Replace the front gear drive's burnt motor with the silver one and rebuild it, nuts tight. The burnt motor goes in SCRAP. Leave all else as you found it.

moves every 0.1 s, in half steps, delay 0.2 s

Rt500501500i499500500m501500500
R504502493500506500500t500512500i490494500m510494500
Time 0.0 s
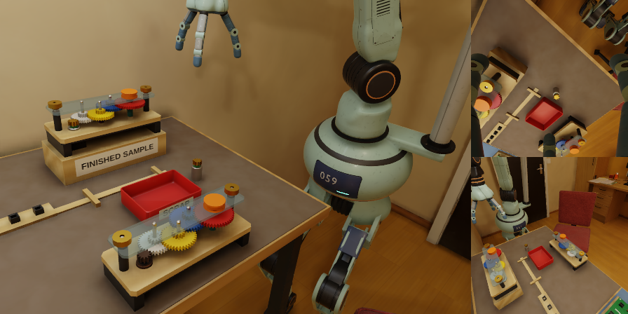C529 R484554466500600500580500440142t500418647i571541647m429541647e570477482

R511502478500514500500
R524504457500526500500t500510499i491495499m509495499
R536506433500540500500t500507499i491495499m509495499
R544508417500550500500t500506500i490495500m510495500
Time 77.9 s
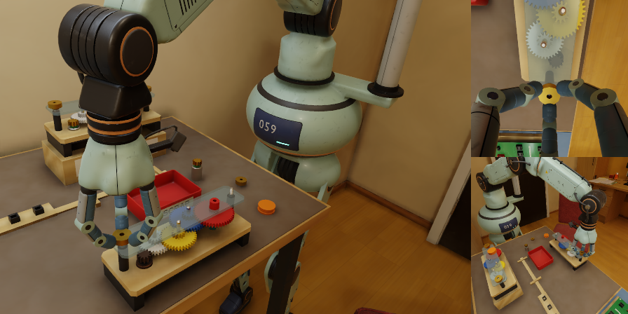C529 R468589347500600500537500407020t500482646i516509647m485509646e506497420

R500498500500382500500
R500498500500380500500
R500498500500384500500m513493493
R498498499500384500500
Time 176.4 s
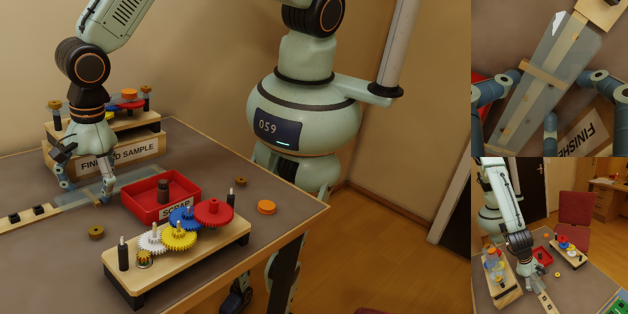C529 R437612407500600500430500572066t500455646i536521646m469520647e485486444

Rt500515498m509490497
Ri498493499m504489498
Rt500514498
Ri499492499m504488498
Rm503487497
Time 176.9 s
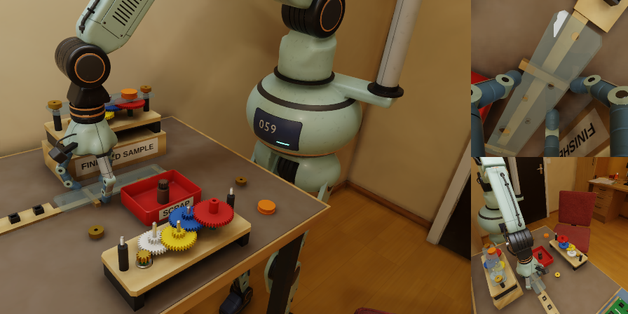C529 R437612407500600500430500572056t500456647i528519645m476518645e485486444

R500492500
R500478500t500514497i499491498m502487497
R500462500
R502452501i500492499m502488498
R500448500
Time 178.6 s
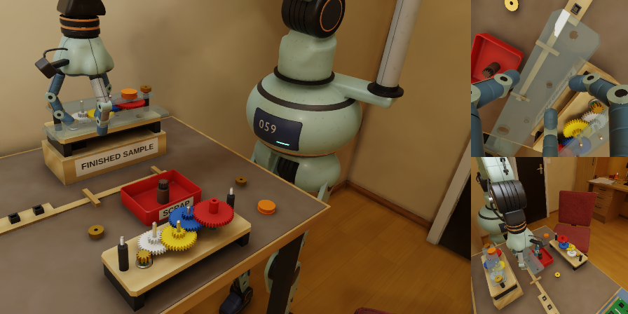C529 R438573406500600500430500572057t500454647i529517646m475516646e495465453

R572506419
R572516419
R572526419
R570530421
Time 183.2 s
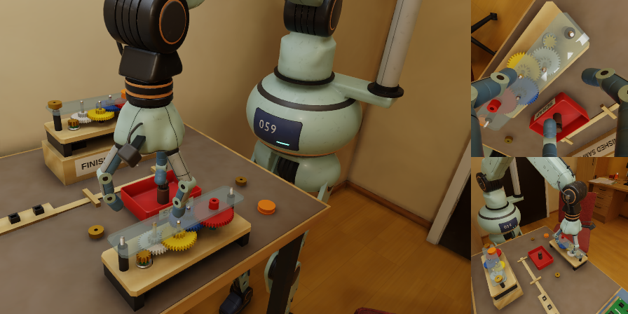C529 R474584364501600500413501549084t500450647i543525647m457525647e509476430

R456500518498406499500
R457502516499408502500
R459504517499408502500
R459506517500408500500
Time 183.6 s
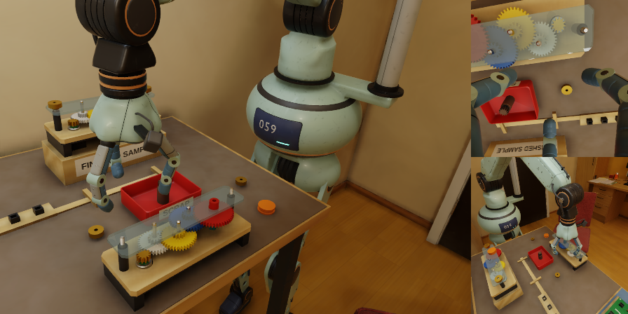C529 R464583368501600500402501482084t500450647i543525647m457525647e505477432

R459512517500408500500
R458520519502408501500
R459534517502410501500
R466550515500422500500
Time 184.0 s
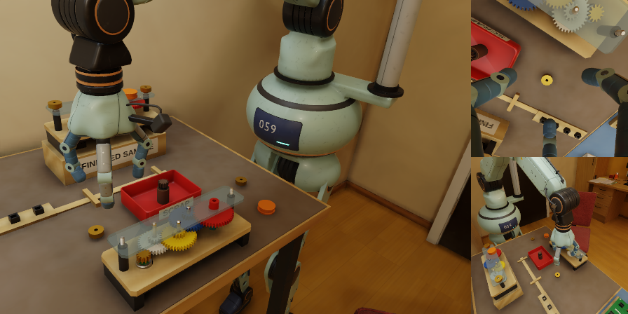C529 R455585372501600500436500423084t500450647i543525647m457525647e500480433

R478572510500452500500
R492584503
R498570499
R501542498499500502500
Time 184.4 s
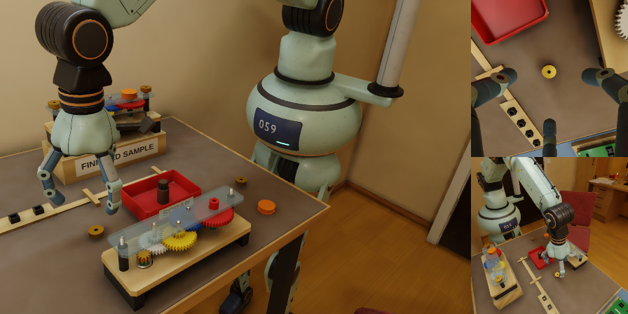C529 R448596375500600500485501401084t500450647i543525647m457525647e495487432

R500520500
hold
R500500500
hold
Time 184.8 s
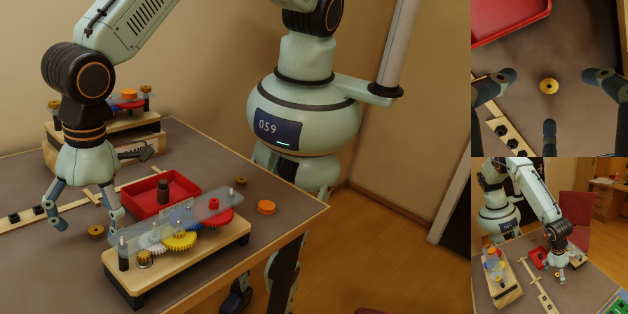C529 R448607375500600500486500401084t500450647i543525647m457525647e493494430

R500502500t500506500i495497500m505497500
R500510500t500512500i490494500m510494500
R501520498t500512500i490494500m510494500
R501524498t500512500i490494500m510494500
R502524501t500512500i489494500m510494500
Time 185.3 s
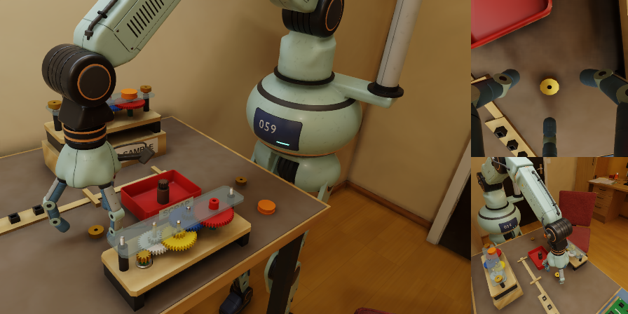C529 R448608375500600500486500401074t500455647i539523647m461523647e493494430

Rt500512500i489494500m510494500
R500504500t500503499i497498499m503498499
Rt500506498i492495497m508495497
Rt500502500i498499500m501499500
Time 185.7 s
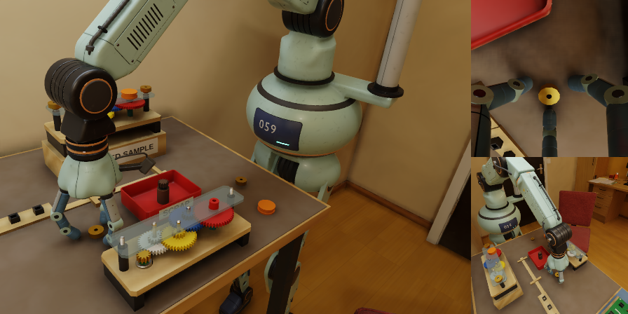C529 R448612375500600500486500401044t500471647i526515647m473516647e493497429

Rt500506499i494496499m506497499
Rt500508498i491495497m509495497
Rt500503501i497498501m502499501
Rt500502502i499499502m501499502
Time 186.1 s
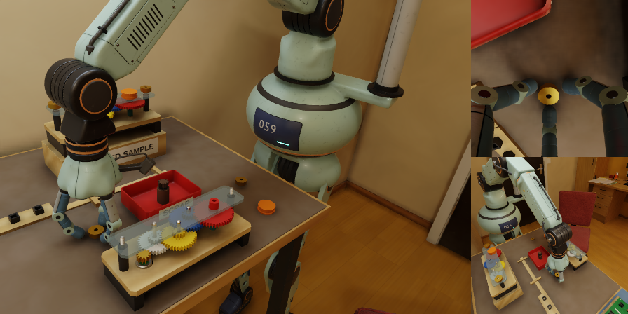C529 R448612375500600500486500401034t500476646i521512646m478513646e493497429

Rt500498501i502501502m497501502
Rt500505498i494497498m506497498
Rt500509496i488493495m512493495
R500500500500498500500t500503501i497498501m503498501
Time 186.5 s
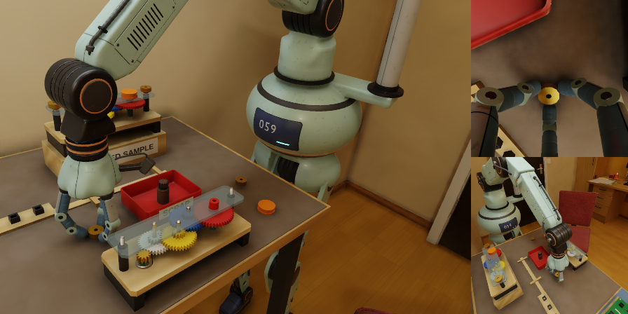C529 R448612375500600500486500401026t500480647i518510647m481511646e493497429

Rt500500501i499499500m501500500
Rt500505498i493496496m506497497
R500494500t500509494i488493492m511494493
R500480500500502500500t500509495m511493494
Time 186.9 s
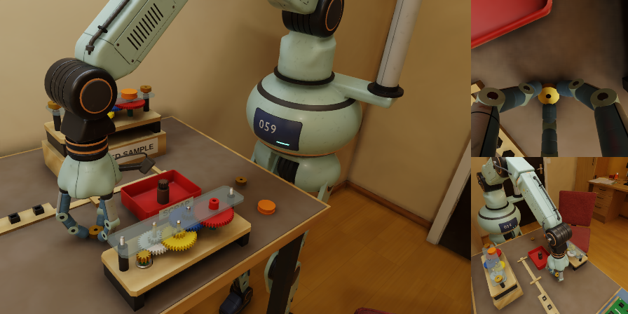C529 R448612375500600500487500401022t500481647i516509647m483510647e493497429

R500464500i489494494
R500454500
R500446500i490494495
R500446500
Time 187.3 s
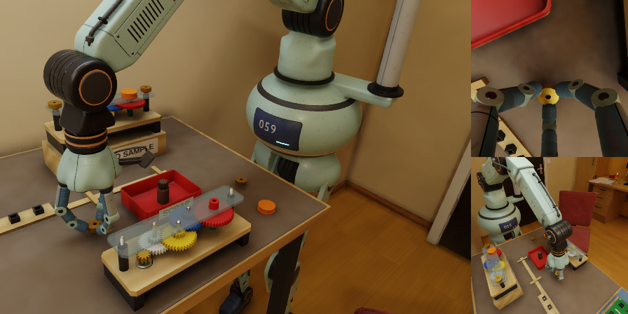C529 R448608375499600500486500401020t500482645i514508645m484509645e493494430

R505448494501480498500
R514450480501446498500
R522454471500422500500
R524462465500410500500
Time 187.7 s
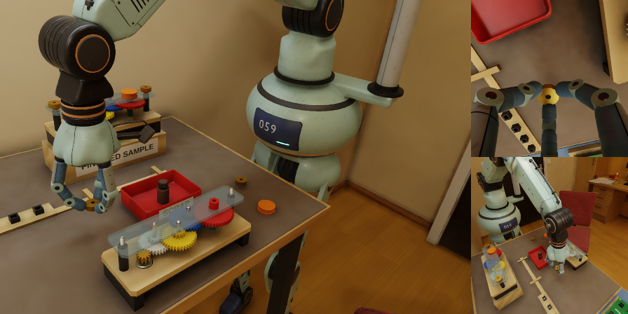C529 R448596375500600500492500400020t500482645i515508645m484509645e495487432

R523466464501406498500
R526472464501402498500
R524476465500404500500
R524478465500406500500
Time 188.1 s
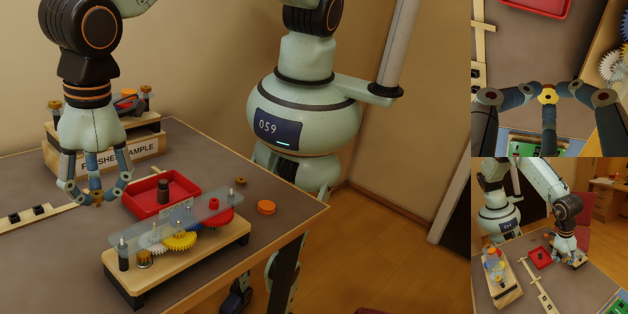C529 R453588367500600500554500416020t500482645i515508645m484509645e499485430

R526482467501404498500
R526486464500402497500
R524488463498404499500
R524490465500406500500
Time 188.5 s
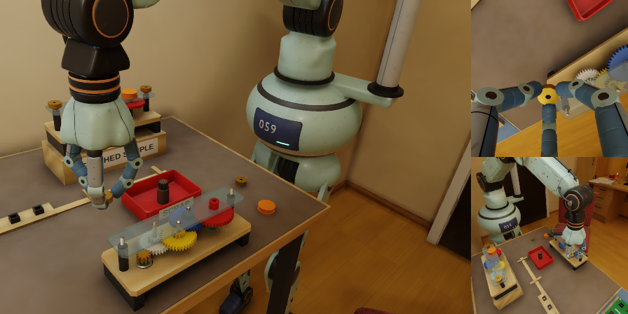C529 R459583360500600501596500472020t500482645i515508645m484509645e503486427

R524490465500404500500
R523492467500408500500
R521494473498424499500
R514494480498448499500
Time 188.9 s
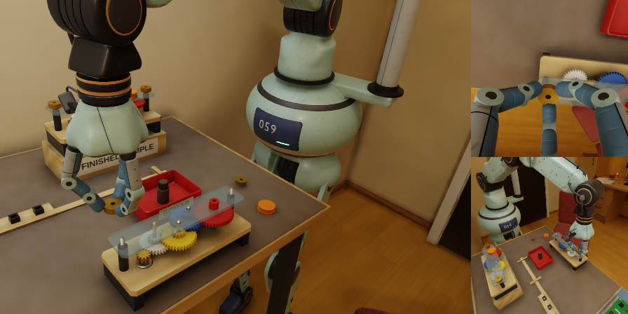C529 R464580352500600500590500543020t500482645i515508645m484509645e505490424

R506496490500470500500
R503500497500488500500
R501500498
R500500500500500500500
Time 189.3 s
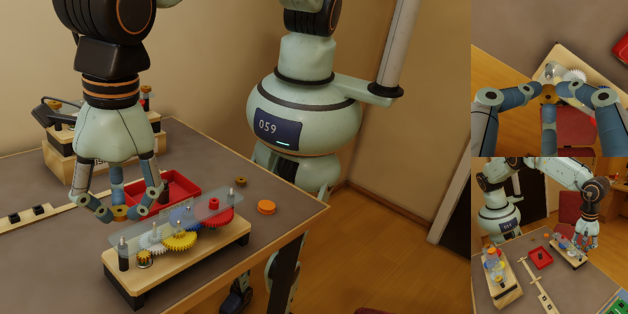C529 R467579348500600500564500577020t500482645i515508645m484509645e507492422

R500500500
R500506500498500499500
R499518502496500499500
R497530503
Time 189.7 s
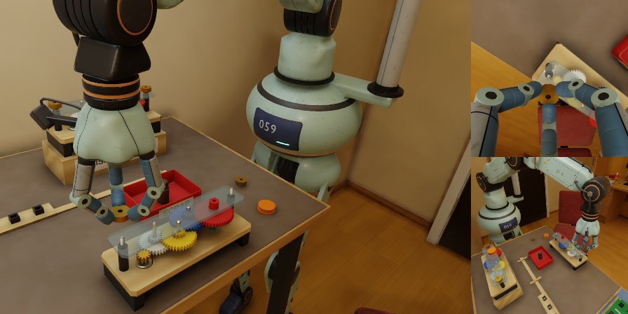C529 R468579347500600500563500578020t500482645i515508645m484509645e507493422

R499534502498500499500
R500532500
R500522500
R500514500
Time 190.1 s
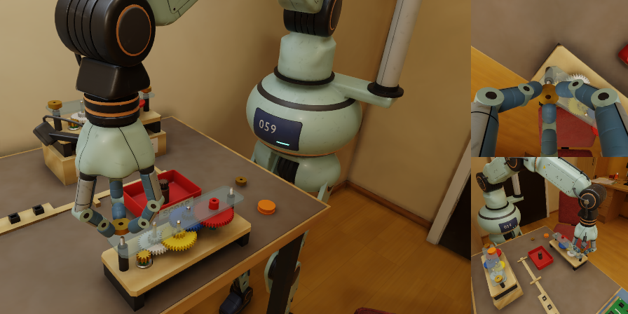C529 R467586348501600498563501578020t500482645i515508645m484509645e506494422

R500512500
R500510500
hold
hold
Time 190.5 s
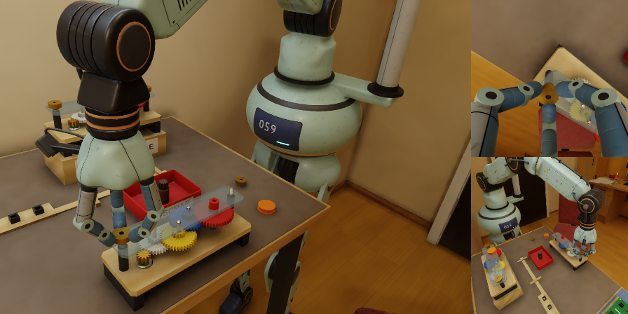C529 R468589348501600498563501578020t500482645i515508645m484509645e506496421

hold
R500502500500528500500
R500502500500558500500
R500502500499586502500
R500502500499606502500
